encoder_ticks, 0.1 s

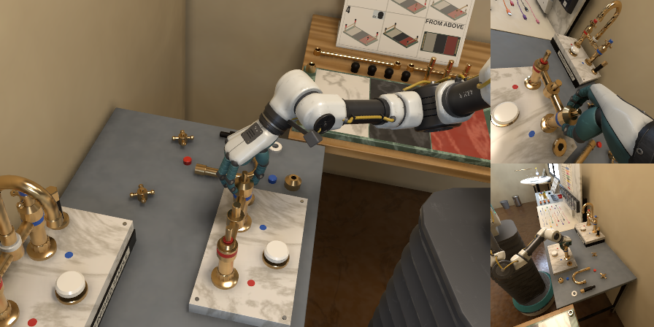R joints -9 43 121 43 -67 2, 405 -330 158, 0 0 -100, 94 33 0, 33, tips 15 23 124, 24 71 125, 6 71 125, -10 41 63, -21 39 57. Torso joints 449. Base. Camera 531 430 938, -12 -72 -69, -99 8 8
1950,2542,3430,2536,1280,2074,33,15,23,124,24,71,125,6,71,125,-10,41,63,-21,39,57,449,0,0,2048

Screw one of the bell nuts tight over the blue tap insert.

1949,2535,3432,2520,1277,2090,18,18,55,113,21,55,121,5,53,118,-10,41,61,-21,39,55,449,0,0,2048
